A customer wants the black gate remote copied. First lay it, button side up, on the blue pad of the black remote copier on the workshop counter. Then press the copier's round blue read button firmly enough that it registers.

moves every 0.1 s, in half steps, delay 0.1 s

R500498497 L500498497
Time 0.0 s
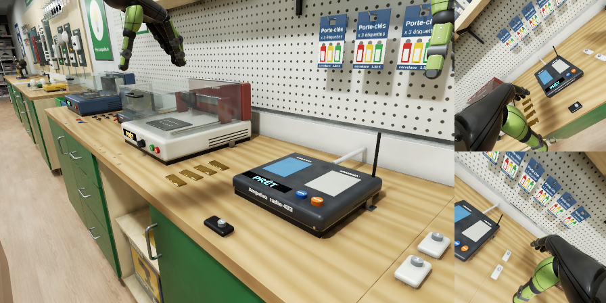C520 R567508338500600500578500563096t515488623i521606624m504606625r487607622l472604602e543474247 L464505391500600500422500437096t515512623i521394624m504394625r487393622l472396602e370473376

hold
Li501500500r500511501l500502501
Li502500500m501500500r500542494l502524507
Lm502500500r502564467l506554496
Li502500500r503553448l507562468
Lr502525452l504540454
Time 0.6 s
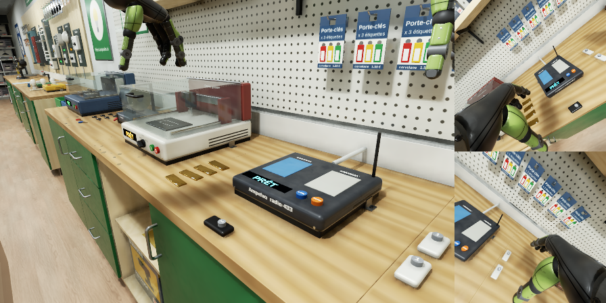C520 R567508338500600500578500563096t515488623i521606624m504606625r487607622l472604602e543474247 L464505391500600500422500437096t515512623i523395624m505394625r488448605l476435606e370473376

hold
Ll501500485
Lr500500498l501500497
L498498499r500500499l501500498
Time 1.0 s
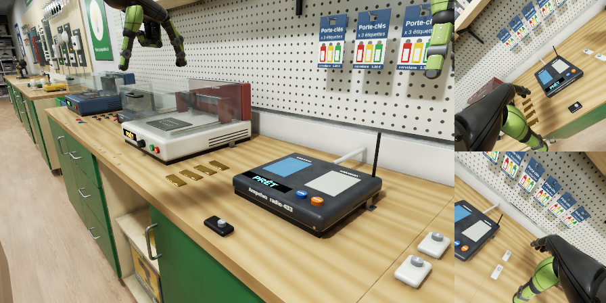C520 R567508338500600500578500563096t515488623i521606624m504606625r487607622l472604602e543474247 L464505391500600500422500437096t515512623i524395624m506394625r490460567l478461563e370473376

L492502504500496500500
L484508516498492499500l500500498
L473516527497488498500l500500498
L464528541497486498500
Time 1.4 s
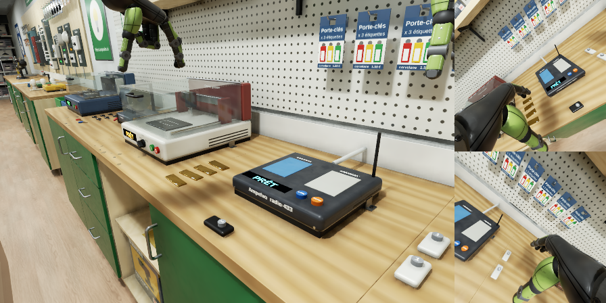C520 R568508338500600500578500563096t515488623i521606624m504606625r487607622l472604602e543474247 L463506393500600499424500435096t515512623i524395624m506394625r490460566l479461562e369474376

L456540548497482498500e470550511
L455550549494480498500e469558512
L456562548492480497500e473572517
L461578544491480499500e478582521
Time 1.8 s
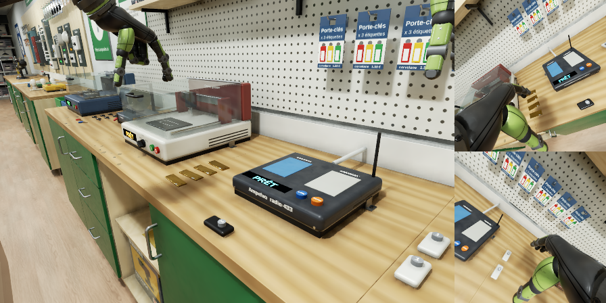C520 R567508338500600500578500563096t515488623i521606624m504606625r487607622l472604602e543474247 L453517404503600494435498424096t515512623i524395624m506394625r490460566l478461560e361490380

L472590536490482500500
L485598524489484502500
L503604510490488503500e510598527
L521604495492494504500e524598529
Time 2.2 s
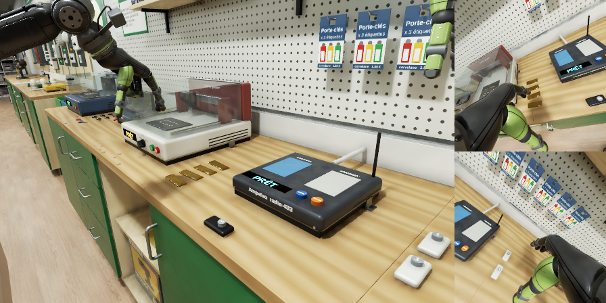C520 R567508339500600500578500563096t515488623i521606624m504606625r487607622l472604602e543474247 L449537412505599486445491417096t515512623i524395624m506394625r490460566l478461560e361512386

L537600482494500505500e536596528
L552592471497506505500e552594527
L568578460500510503500e569590527
L578564450503512502500e577576526
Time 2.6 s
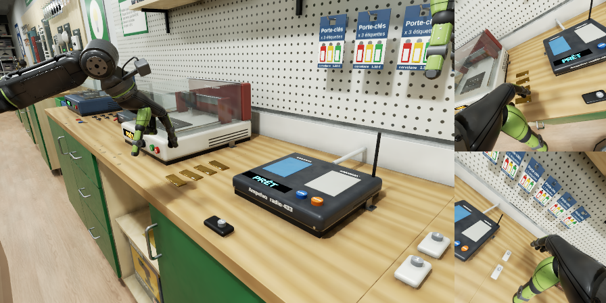C520 R567508338500600500578500563096t515488623i521606624m504606625r487607622l472604602e543474247 L458559407502598482444486418096t515512623i524395624m506394625r490460566l478461560e372532392

L582550443506514502500e584558523
L583536439510516500500e585548519
L577524437513518499500e584538513
L568516438513518499500e579528510
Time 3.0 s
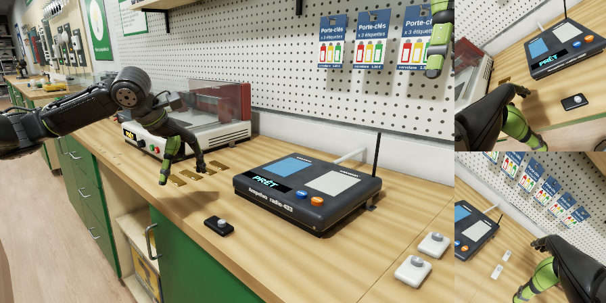C520 R568508338500600500578500563096t515488623i521606624m504606625r487607622l472604602e543474247 L476569396499599488435490425096t515512623i524395624m506394625r490460566l478461560e390543396

L559508444513516499500e570516508
L551504453512512496500e561512504
L541500460510510497500e550510502
L528498468507508497500e536506501
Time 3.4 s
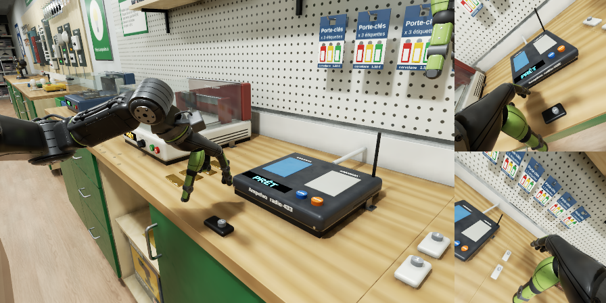C520 R567508338500600500578500563096t515488623i521606624m504606625r487607622l472604602e543474247 L488572385499600497427497431096t515512623i524395624m506394625r490460566l478461560e404546397

L514496480506506499500
L506496492
L501498496
hold
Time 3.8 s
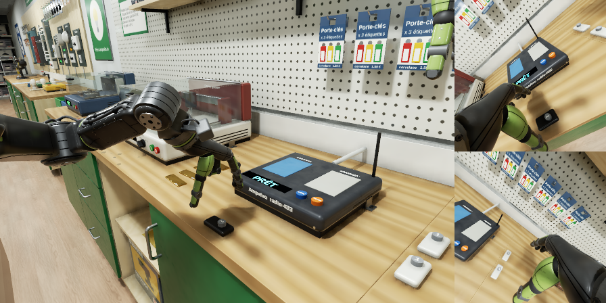C520 R568508338500600500578500563096t515488623i521606624m504606625r487607622l472604602e543474247 L491571382499600500425500434096t515512623i524395624m506394625r490460566l478461560e407546397

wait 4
L498496496
hold
hold
hold
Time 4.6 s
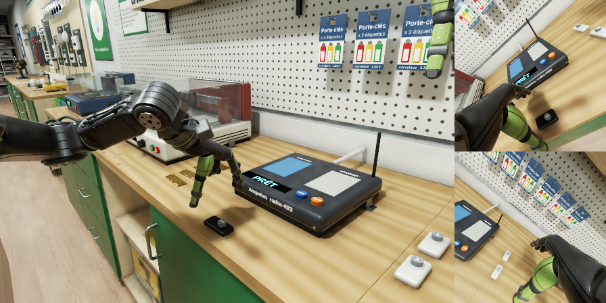C520 R567508338500600500578500563096t515488623i521606624m504606625r487607622l472604602e543474247 L491571381499600500425500434096t515512623i524395624m506394625r490460566l478461560e407546397

L500500497t500492501i500511501m500508500
L498502499t500488501i500515501m500512500
L498508499t500488501i500514500m500512500
L498512499t500488500i500511500m500512500
L498516499t500487500i500505500m500512500
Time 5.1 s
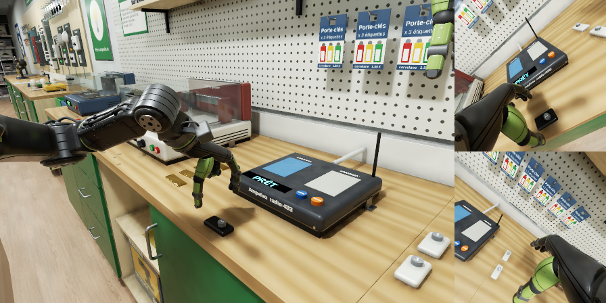C520 R567508338500600500578500563096t515488623i521606624m504606625r487607622l472604602e543474247 L491573381499600500425500434075t515499624i524411625m506407625r490460566l478461560e406547397

L498518499t500489500i500506500m500511500
L500522497t500495500i500505500m500505500
L500524497t500497500i500502500
L497524498500500497500t501482498i499509499m500508498r500500498l501500498
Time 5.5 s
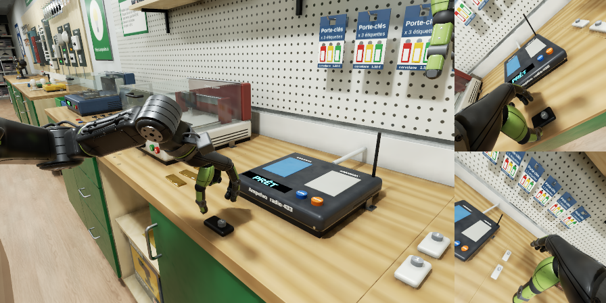C520 R567508338500600500578500563096t515488623i521606624m504606625r487607622l472604602e543474247 L491577381499600500425500434057t515489624i524417625m506417625r490460566l478461560e405548396

L498524499t500494500i500504500m500504500r500500499l501500499
L498522499500500500500t501481497i499511499m500511498r500500497l501500498
L501520498t499509501i500496501m500497501r500500501l500500501
L501518498
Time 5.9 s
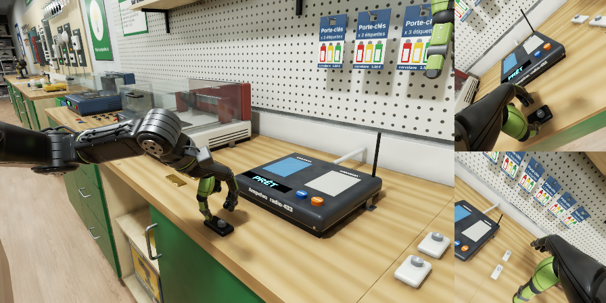C520 R567508338500600500578500563096t515488623i521606624m504606625r487607622l472604602e543474247 L491583381500600500425500434034t516474623i523426625m506425624r490460564l479461559e403551395

L500514497l500500501
L498508499t500506500
L498504499
hold
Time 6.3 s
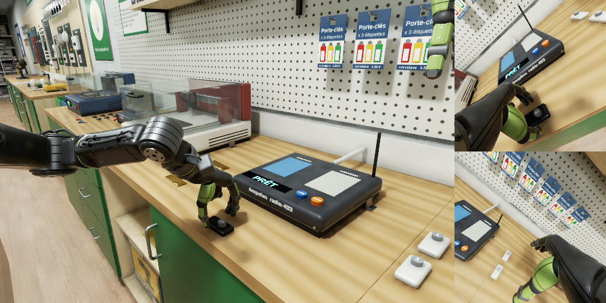C520 R567508338500600500578500563096t515488623i521606624m504606625r487607622l472604602e543474247 L491586382500600500425500434054t515487624i523419626m506419625r490460566l479461560e402552394

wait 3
L500500497
hold
L497502498
hold
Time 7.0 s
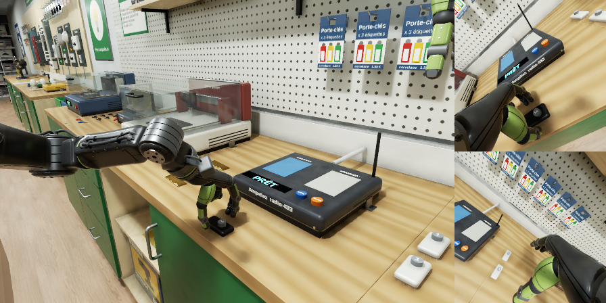C520 R567508338500600500578500563096t515488623i521606624m504606625r487607622l472604602e543474247 L491587381500600500425500434054t515488624i523419626m506419625r490460566l479461560e402552394

L498502499
hold
L500500497
L500500497
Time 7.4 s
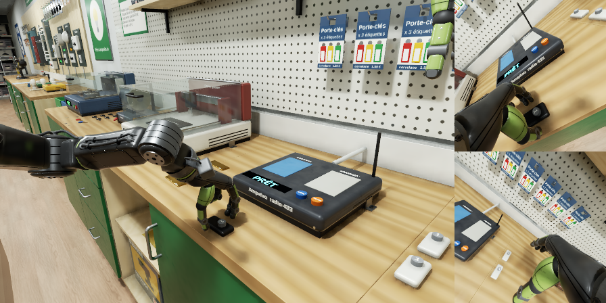C520 R567508338500600500578500563096t515488623i521606624m504606625r487607622l472604602e543474247 L491587381500600500425500434054t515488624i523419626m506419625r490460566l479461560e402552394

L500502497
hold
L498500496
L497500498
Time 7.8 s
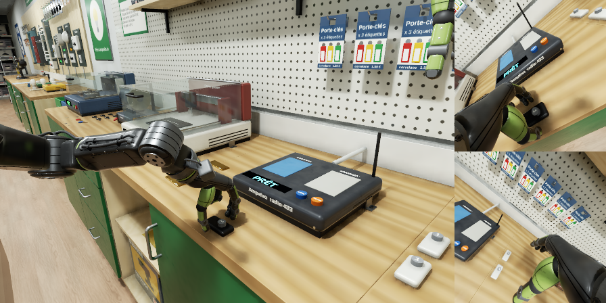C520 R567508338500600500578500563096t515488623i521606624m504606625r487607622l472604602e543474247 L491588381500600500425500434054t515488624i523419626m506419625r490460566l479461560e402553394

L498502499
L500502497
L500502497
hold
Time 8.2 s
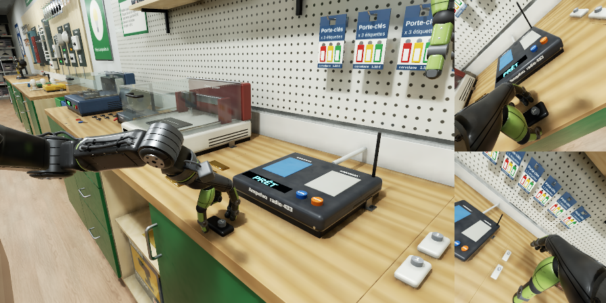C520 R567508338500600500578500563096t515488623i521606624m504606625r487607622l472604602e543474247 L491589381500600500425500434054t515488624i523419626m506419625r490460566l479461560e402553394

L498500499
L497502498
hold
L500500497
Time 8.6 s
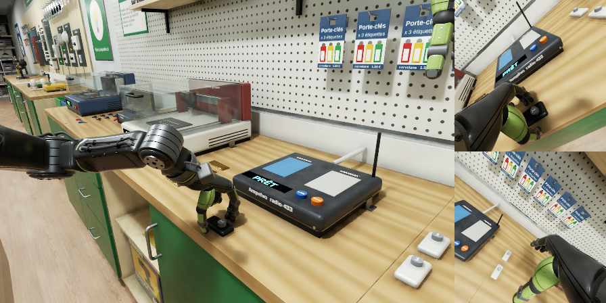C520 R568508338500600500578500563096t515488623i521606624m504606625r487607622l472604602e543474247 L491589381500600500425500434054t515488624i523419626m506419625r490460566l479461560e401553393

hold
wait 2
Lt500494500i500505500m500505500
hold
Lt500494500m500505500
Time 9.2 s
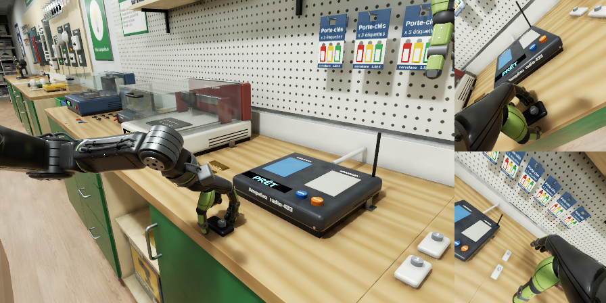C520 R567508338500600500578500563096t515488623i521606624m504606625r487607622l472604602e543474247 L491590381500600500425500434047t515484624i523422626m506423625r490460566l479461560e401553393

Lt500496500i500506499m500505500
Lt500496500i500506499m500505500
Lt500496500i500506500m500505500
Lt500496500i500504500m500505500
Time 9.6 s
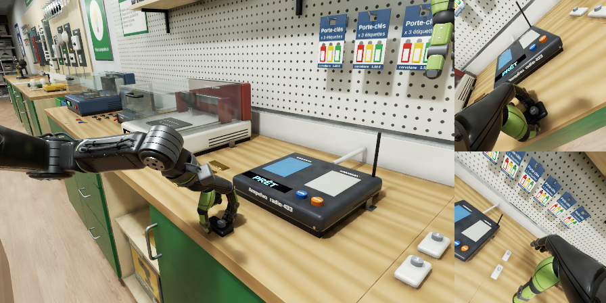C520 R568508338500600500578500563096t515488623i521606624m504606625r487607622l472604602e543474247 L491590381500600500425500434036t515479624i523429625m506428625r490460566l479461560e401553393

Lt500496500i500504500m500505500
Lt500501500i500502500m501500500
Lt500494499i500503500m500502499r500500499
Lt501487497i500505499m500505498r500500497l501500497
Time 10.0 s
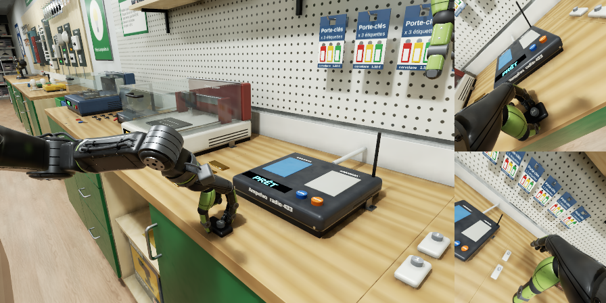C520 R567508338500600500578500563096t515488623i521606624m504606625r487607622l472604602e543474247 L491590381500600500425500434034t515479625i523431626m506430625r490460566l479461560e401553393

Lt502481495i499508498m500508497
Lt502483496r500500497
Lt501483496i499509498m500509497r500500497l501500497
hold
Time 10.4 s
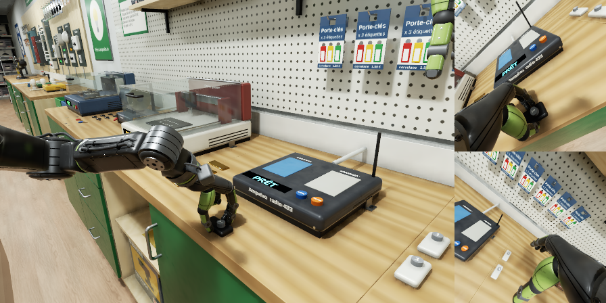C520 R567508338500600500578500563096t515488623i521606624m504606625r487607622l472604602e543474247 L491590381500600500425500434031t515477624i523431625m507431625r490460562l479461556e401553393

Lr500500497
Lr500499497l500500498
hold
hold
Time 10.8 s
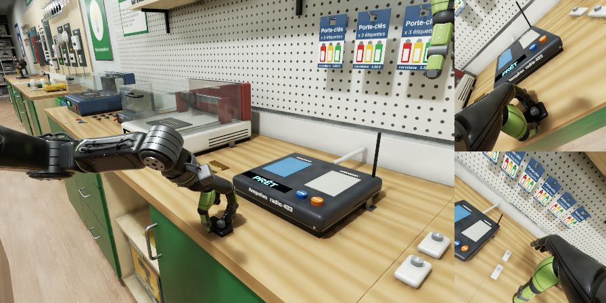C520 R567508338500600500578500563096t515488623i521606624m504606625r487607622l472604602e543474247 L491590381500600500425500434031t515477624i524431625m507431625r490460559l479461554e401553393

L498494499t502483496i499509498r500499498l500499498
L498492499
L498486499
L498480499r500499499l500499499
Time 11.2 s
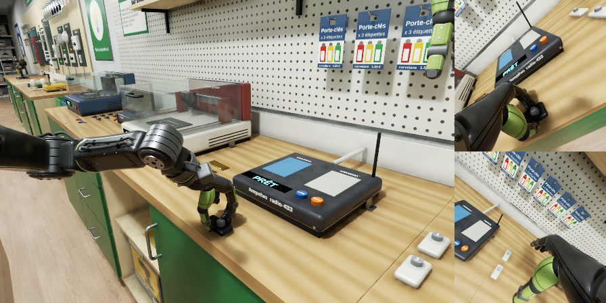C520 R567508338500600500578500563096t515488623i521606624m504606625r487607622l472604602e543474247 L491588381500600500425500434031t515477624i524431625m507431625r490459557l479460552e401553394

L501474498
L503470500
L502464501r499499499l500499499
L505460503
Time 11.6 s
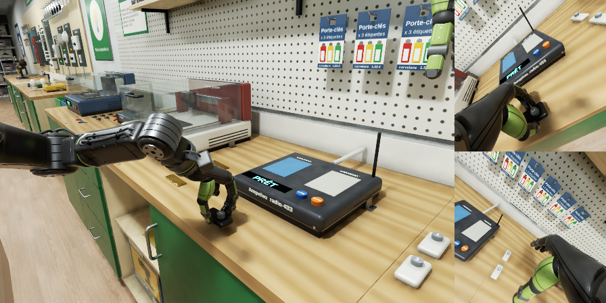C520 R568508338500600500578500563096t515488623i521606624m504606625r487607622l472604602e543474247 L491582382500600500425500434031t515477624i524431625m507431625r490458556l478459551e403551395

L508456506500502500500e517478510
L512452511
L514450518
L521452522
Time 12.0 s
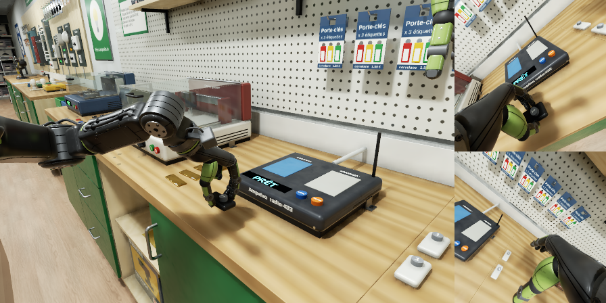C520 R567508338500600500578500563096t515488623i521606624m504606625r487607622l472604602e543474247 L494573384500600500424500435031t515477624i524431625m507431625r490457556l478458550e407546397

L529456528
L534460534
L540464541
L542470545503502500500
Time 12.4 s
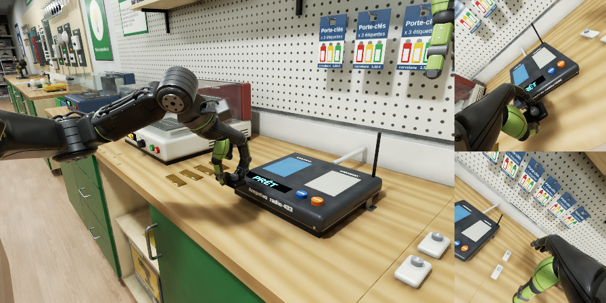C520 R568508338500600500578500563096t515488623i521606624m504606625r487607622l472604602e543474247 L502564392500600499424500435031t515477624i524431625m507431625r490457556l478458550e414543398

L544476546
L545482547
L545486547
L545490547
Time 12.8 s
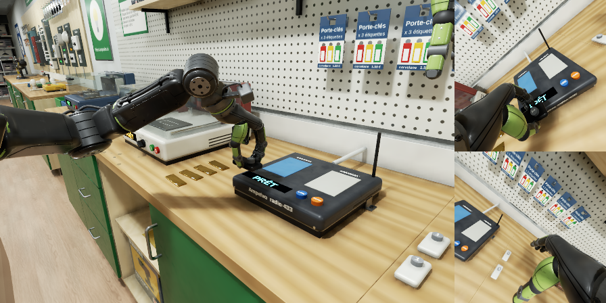C520 R568508338500600500578500563096t515488623i521606624m504606625r487607622l472604602e543474247 L512561403500600500424500435031t515477624i524431625m507431625r490457556l478458550e422541397

L547494548501502498500
L546496550
L545500547
L543502543
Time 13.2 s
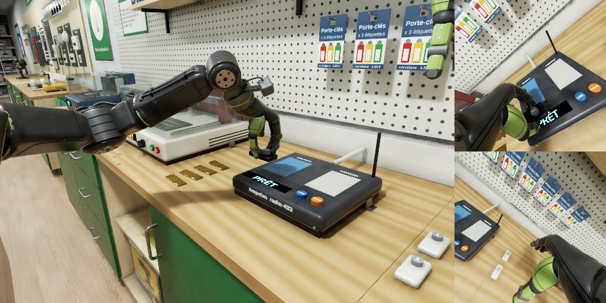C520 R568508338500600500578500563096t515488623i521606624m504606625r487607622l472604602e543474247 L522560414500600500423500436031t515477624i524431625m507431625r490457556l478458550e431538396

L541504542e541484490
L538506539e541482490
L533510536
L530514534501502498500
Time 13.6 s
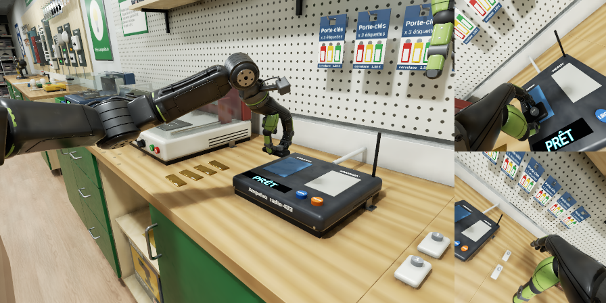C520 R568508338500600500578500563096t515488623i521606624m504606625r487607622l472604602e543474247 L531562422500600500423500436031t515477624i524431625m507431625r490457556l478458550e440535393

L526516529
L523516523
L517520517
L512520514
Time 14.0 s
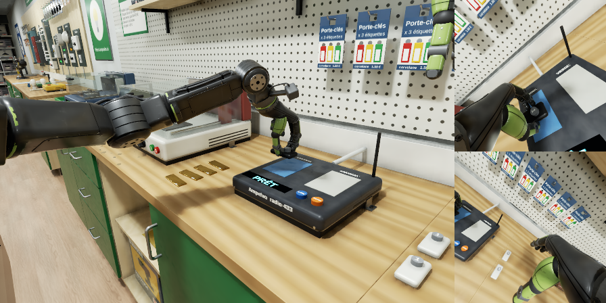C520 R568508338500600500578500563096t515488623i521606624m504606625r487607622l472604602e543474247 L536566428500600500422500437031t515477624i524431625m507431625r490457556l478458550e445534391

L507518507
L503514502
L500510500
L498506499
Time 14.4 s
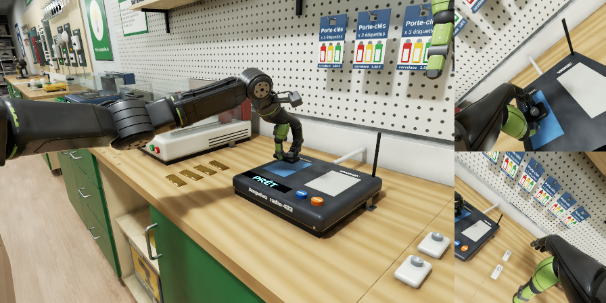C520 R568508338500600500578500563096t515488623i521606624m504606625r487607622l472604602e543474247 L538570430500600500422500437031t515477624i524431625m507431625r490457556l478458550e447535390

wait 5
L497496498
hold
hold
hold
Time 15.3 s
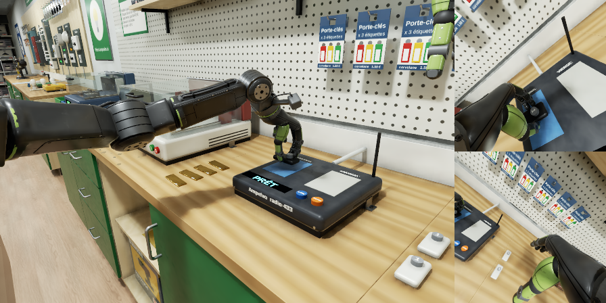C520 R568508338500600500578500563096t515488623i521606624m504606625r487607622l472604602e543474247 L538571430500600500422500437031t515477624i524431625m507431625r490457556l478458550e447536390

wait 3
L498498499
L500500500
hold
L498502499
L498504499
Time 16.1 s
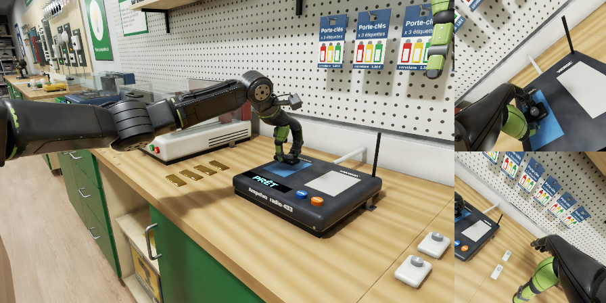C520 R568508338500600500578500563096t515488623i521606624m504606625r487607622l472604602e543474247 L538571430500600500422500437031t515477624i524431625m507431625r490457556l478458550e447536389

L498504499
L500502500
L500504500
L498504499
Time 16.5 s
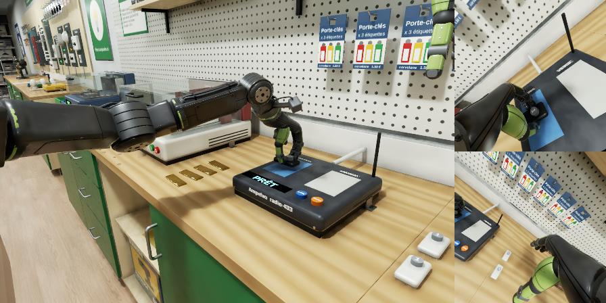C520 R568508338500600500578500563096t515488623i521606624m504606625r487607622l472604602e543474247 L538573430500600500422500437031t515477624i524431625m507431625r490457556l478458550e448536389

L498504499499500502500
L498502499
L500500497t503483496i499510497
L498502496
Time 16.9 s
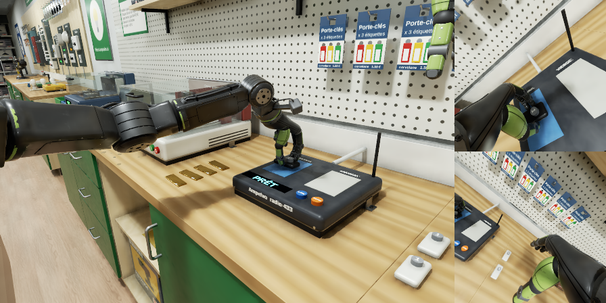C520 R568508338500600500578500563096t515488623i521606624m504606625r487607622l472604602e543474247 L538574431499600500422499437031t516477624i524431625m507431625r490457556l478458550e449536388

L497502498
L498502499
hold
L498500496
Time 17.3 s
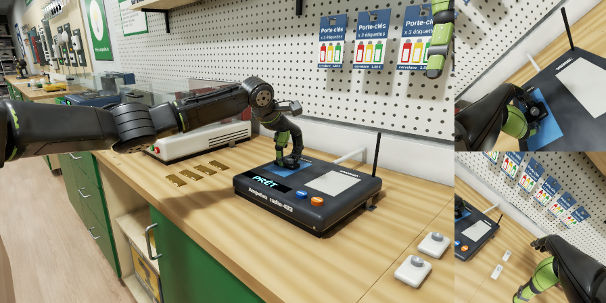C520 R568508338500600500578500563096t515488623i521606624m504606625r487607622l472604602e543474247 L538575431499600500422499437031t517477624i524431625m507431625r490457556l478458550e449537388

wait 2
L498498499
hold
L498500499t500483496i499509498
hold
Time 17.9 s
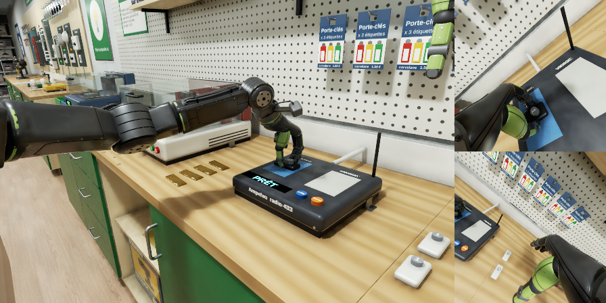C520 R568508338500600500578500563096t515488623i521606624m504606625r487607622l472604602e543474247 L539576431500600500422499437031t517477624i524431625m507432625r490457556l478458550e449537388

L498502496
L497498498
hold
hold
hold
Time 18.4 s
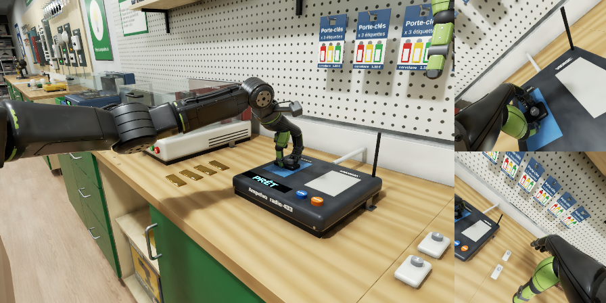C520 R568508338500600500578500563096t515488623i521606624m504606625r487607622l472604602e543474247 L538575430499600500422499437032t516478624i524431625m506431625r490457556l478458550e448537388

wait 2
Lt500490498i499505499m499504499
Lt500499500i500501500m500501500
Lt500502500i500498500m500498500
Lt500504500i500496500m500496500
Lt500508500i500490500m500490500r500501502l500501501
Lt499511500i500488500m500488500r500501504l500501503
Lt499508500i500491500l501502506
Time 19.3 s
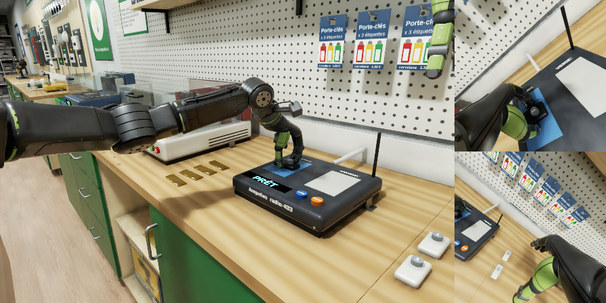C520 R568508338500600500578500563096t515488623i521606624m504606625r487607622l472604602e543474247 L538576431499600500422499437049t516485624i524422625m507422625r490458557l478459552e448537388

Lt499503500r500501506l501501504
hold
Lr500500503l500500502
Lr500500502
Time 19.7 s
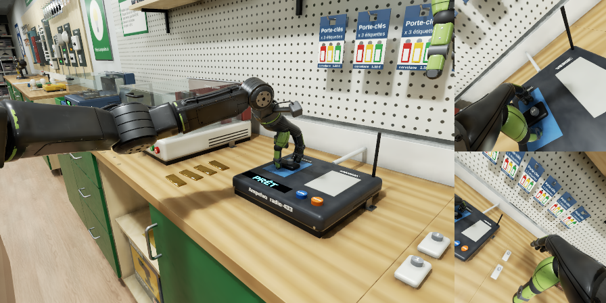C520 R568508338500600500578500563096t515488623i521606624m504606625r487607622l472604602e543474247 L538576431499600500422499437056t515489624i524418625m507417625r490459563l478460557e448537388

Lr500500502
Ll501500502
Lr500500502
hold
L498496496r500501501l500500501
L498492496
L498488499
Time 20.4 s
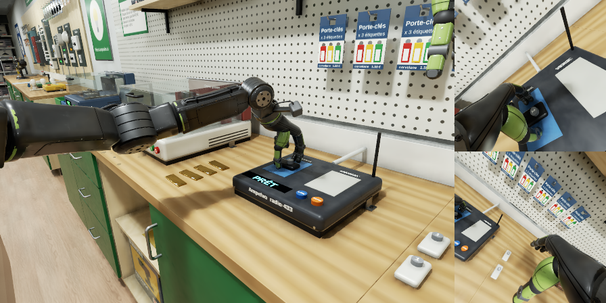C520 R568508338500600500578500563096t515488623i521606624m504606625r487607622l472604602e543474247 L538575430499600500422499437056t515488624i524418625m507417625r490460566l478460559e448537388

L498482499
L498474496
L497466493
L497462490501500498500
